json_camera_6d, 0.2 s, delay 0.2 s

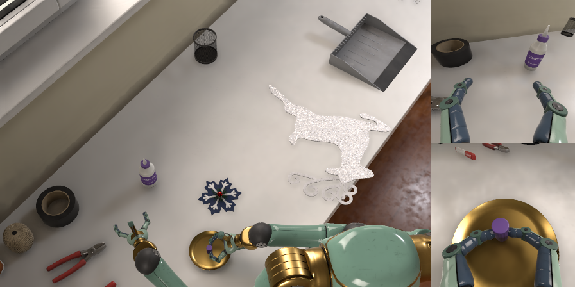R -20 300 1596, -83 31 46, -2 -84 54, 12, tips 0 -14 85, 0 10 86. L -234 213 1554, -38 -48 79, 90 -38 20, 74, tips 0 43 96, 0 -43 97. Camera 1516, -3 -54 -84
{"right": {"position": [-0.020, 0.300, 1.596], "rotation": [-0.558, -0.439, -0.704, -0.017, -0.842, 0.539], "gripper": 0.012, "thumb": [0.000, -0.014, 0.085], "index": [0.000, 0.010, 0.086]}, "left": {"position": [-0.234, 0.213, 1.554], "rotation": [-0.200, -0.792, -0.576, 0.905, -0.376, 0.202], "gripper": 0.074, "thumb": [0.000, 0.043, 0.096], "index": [0.000, -0.043, 0.097]}}

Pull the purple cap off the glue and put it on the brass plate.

{"right": {"position": [-0.019, 0.297, 1.591], "rotation": [-0.559, -0.439, -0.704, -0.017, -0.842, 0.539], "gripper": 0.027, "thumb": [0.000, -0.023, 0.084], "index": [0.000, 0.020, 0.085]}, "left": {"position": [-0.234, 0.213, 1.554], "rotation": [-0.200, -0.792, -0.576, 0.905, -0.375, 0.202], "gripper": 0.075, "thumb": [0.000, 0.043, 0.096], "index": [0.000, -0.043, 0.096]}}
